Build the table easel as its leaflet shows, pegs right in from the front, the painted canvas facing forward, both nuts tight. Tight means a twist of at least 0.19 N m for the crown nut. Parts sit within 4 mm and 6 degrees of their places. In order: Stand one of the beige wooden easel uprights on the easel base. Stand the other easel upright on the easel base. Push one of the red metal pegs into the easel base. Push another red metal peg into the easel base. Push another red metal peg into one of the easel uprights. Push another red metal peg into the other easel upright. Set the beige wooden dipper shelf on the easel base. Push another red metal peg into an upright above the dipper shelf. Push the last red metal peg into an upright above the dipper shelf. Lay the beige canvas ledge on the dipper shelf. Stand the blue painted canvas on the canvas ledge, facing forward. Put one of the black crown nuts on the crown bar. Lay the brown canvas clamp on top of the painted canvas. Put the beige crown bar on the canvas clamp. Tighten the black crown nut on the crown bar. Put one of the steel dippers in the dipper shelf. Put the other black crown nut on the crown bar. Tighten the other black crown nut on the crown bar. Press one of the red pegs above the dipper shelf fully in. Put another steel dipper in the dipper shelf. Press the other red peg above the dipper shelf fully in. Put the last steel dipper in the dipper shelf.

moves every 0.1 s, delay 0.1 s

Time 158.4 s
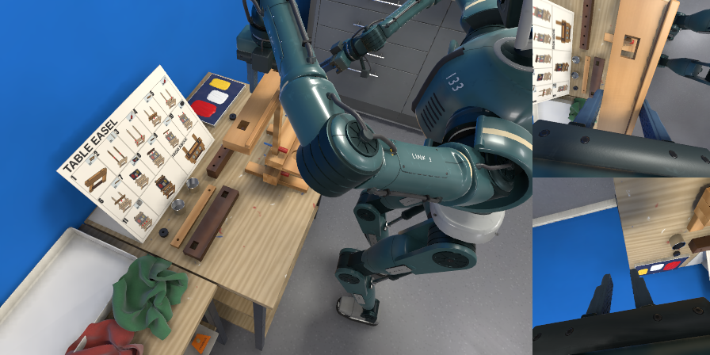C555 R551695502438574526461501408028e645624521 L506623393500600500592500462054e525585321

L518499542e500491535
L518500542e501494536
L517500541e502495537
L518500541e504496537
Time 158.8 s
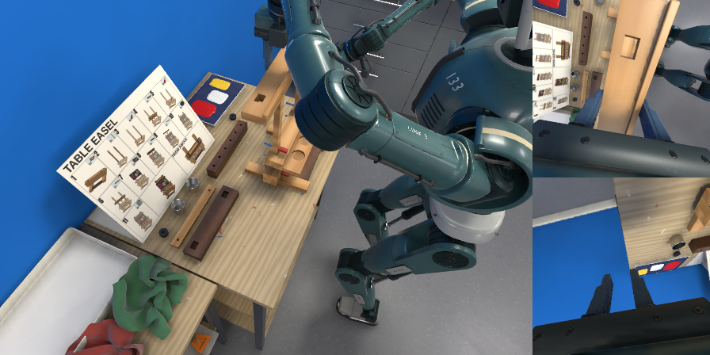C555 R551695502438574526461501408028e645624521 L513623412500600500592500462054e525581336

L519500541e506496538
L518500540e508497537
L516499537
L513501529
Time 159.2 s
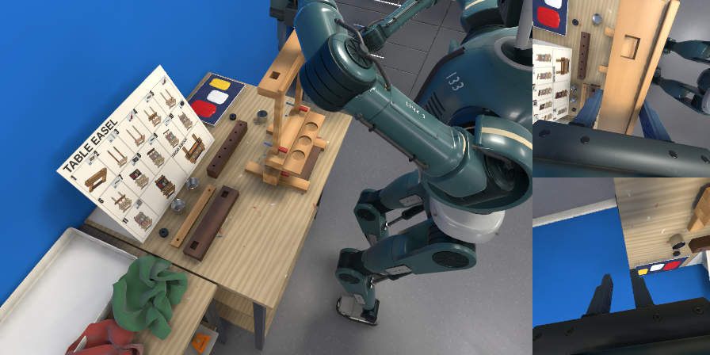C555 R551695503438574526461501408028e645624521 L521623429500600500592500462054e528579353

L510503521
L505505512
L503507506
L501506503
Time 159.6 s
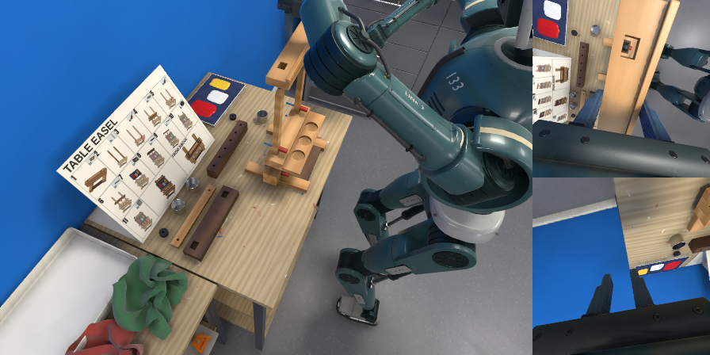C555 R551695502438574526461500408028e645624521 L525625437500600500592500462054e530580362

L500504501
hold
hold
hold
Le504493500
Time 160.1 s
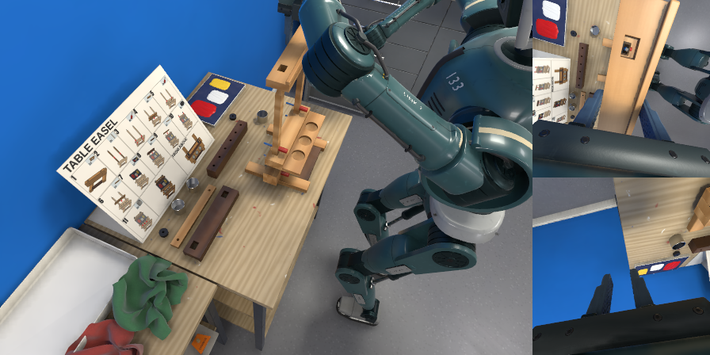C555 R551695502438574526461500408028e645624521 L525626438500600500592500462054e530581363

Le509486499
Le512483500
Le513482500
Le513484501
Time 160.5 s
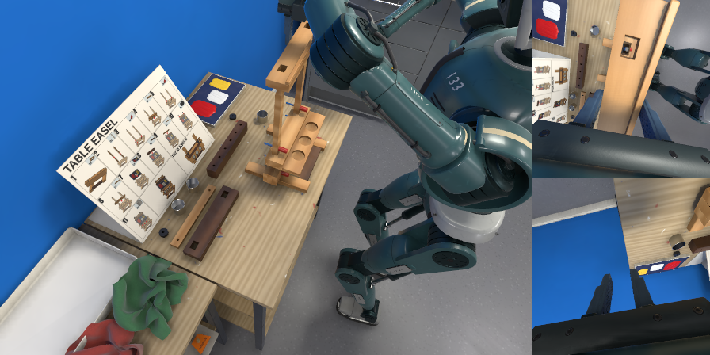C555 R551695502438574526461500408028e645624521 L525626438500600500592500462054e534575363

hold
hold
hold
L500500500
L499502500
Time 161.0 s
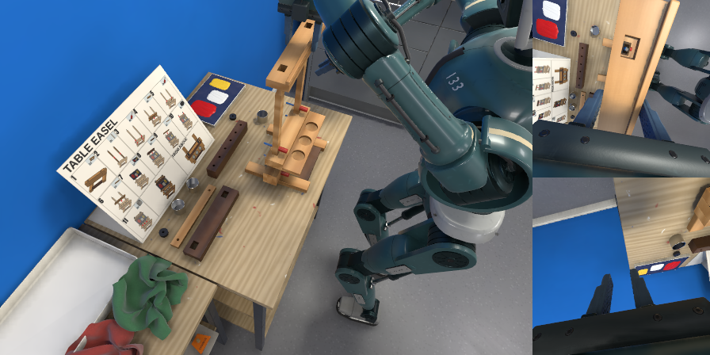C555 R551695502438574526461500408028e645624521 L525626438500600500592500462054e536573363

L499504500
L499505500
L500505500
L501505500
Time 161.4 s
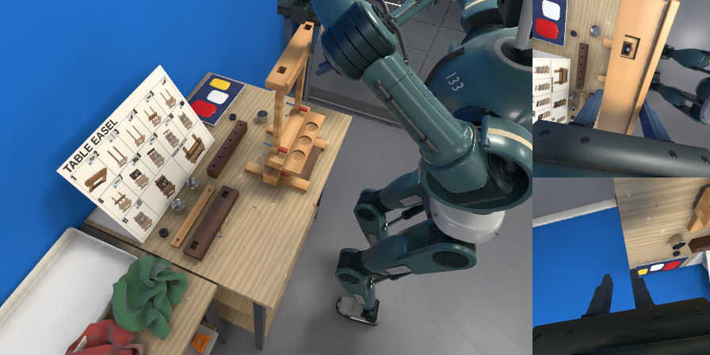C555 R551695502438574526461500408028e645624521 L524628438500600500592500462054e535573363

L500506499
L500506499
L500505500
L500504500
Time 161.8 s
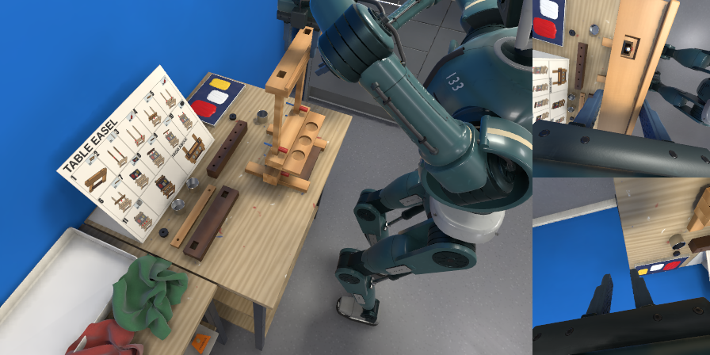C555 R551695502438574526461500408028e645624521 L524631438500600500592500462054e534574363

L500505500
L500505500
L500505500
L500505500e501499500
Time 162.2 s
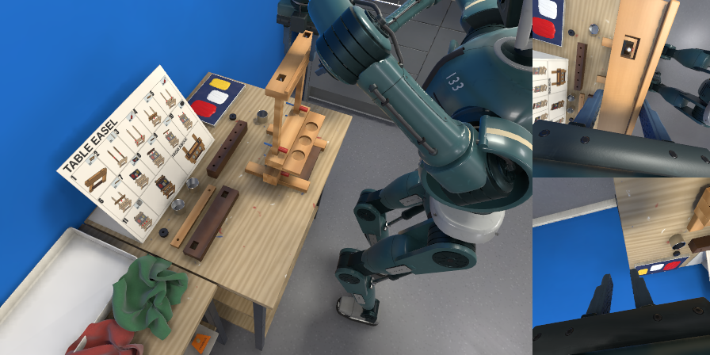C555 R551695502438574526461500408028e645624521 L524633438500600500592500462054e534575363

L500505500
L500505500
L500505500
L500505500
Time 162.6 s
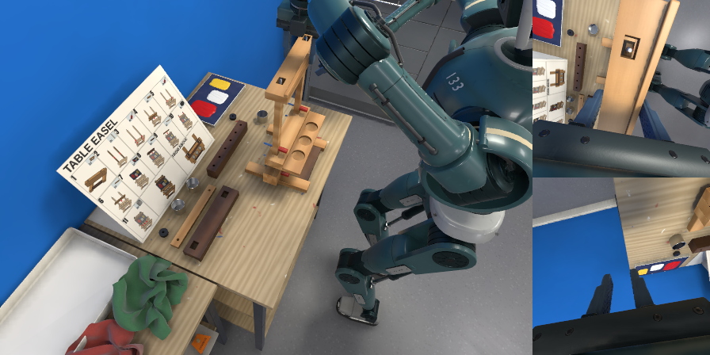C555 R551695502438574526461500408028e645624521 L524635438500600500592500462054e534575363

L500504500
L500505499
L501505500
L501505500
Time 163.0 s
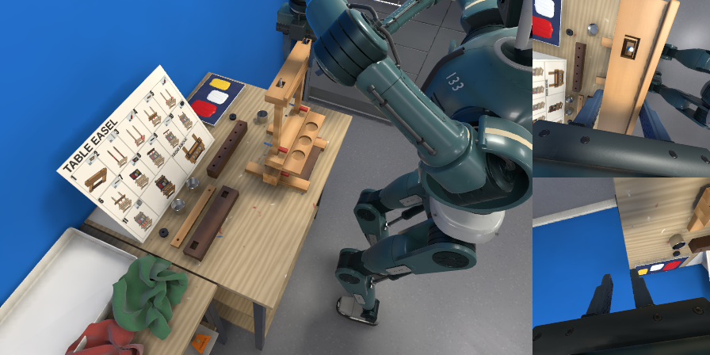C555 R551695502438574526461500408028e645624521 L524638438500600500592500462054e533576363

L500505500
L500505500
L500505500
L500505500
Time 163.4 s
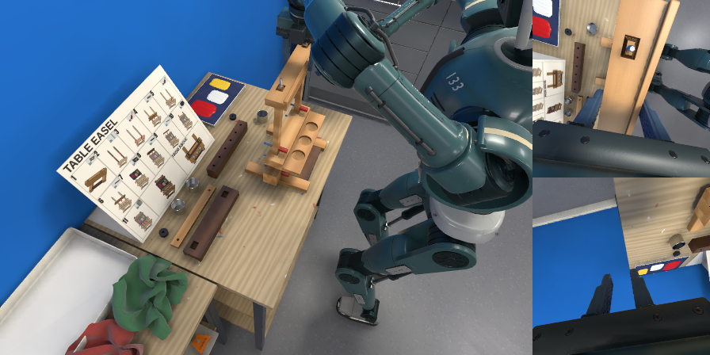C555 R551695502438574526461500408028e645624521 L524640438500600500592500462054e532577363

L500505500
L500505500
L499505499
L499505499
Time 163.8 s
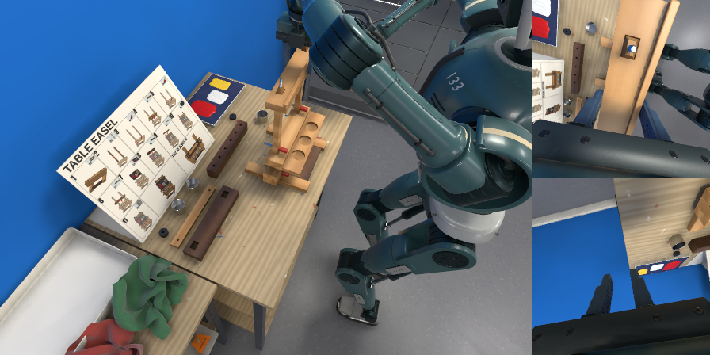C555 R551695502438574526461500408028e645624521 L524643438500600500592500462054e532578363

L500505500
L500505500e501499501
L500505500
L500505500
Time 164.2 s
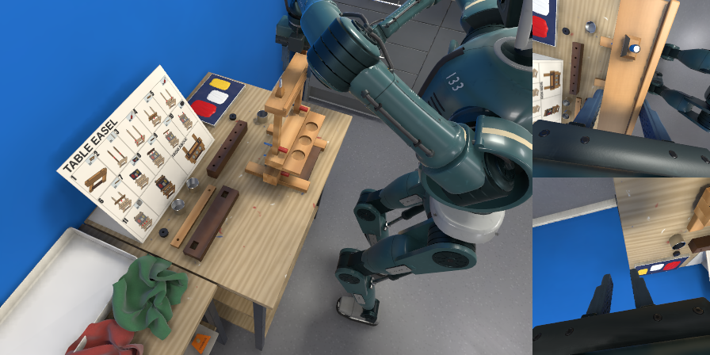C555 R551695502438574526461500408028e645624521 L524645438500600500592500462054e531579363

L500505500
L500505500
L500505500
L500505500
